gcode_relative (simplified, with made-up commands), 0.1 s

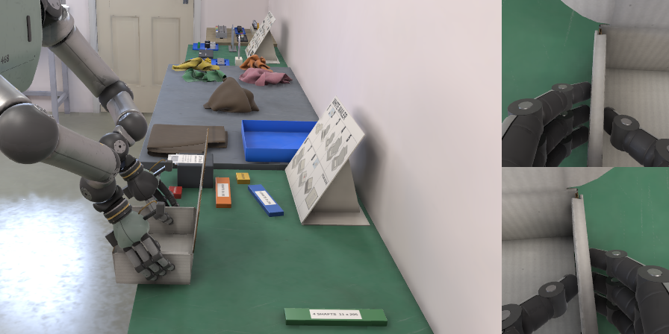R 497 -129 41, 60 -1 -80, 12 -99 11, 3, tips 0 -13 141, 23 8 146, 0 8 146, -23 7 145. L 451 127 49, 57 16 -81, 17 -98 -8, 4, tips 0 20 142, 23 -2 146, 0 -1 147, -23 -1 145. Base. Camera 832 -1364 758, -11 93 -35, 99 13 4

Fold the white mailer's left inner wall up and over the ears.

T1 G91 G1 X11.6 Y1.4 Z0.0 A0.0 B0.0 C0.0 S0.0
T2 G91 G1 X11.2 Y1.7 Z0.1 A0.0 B0.0 C0.0 S0.0
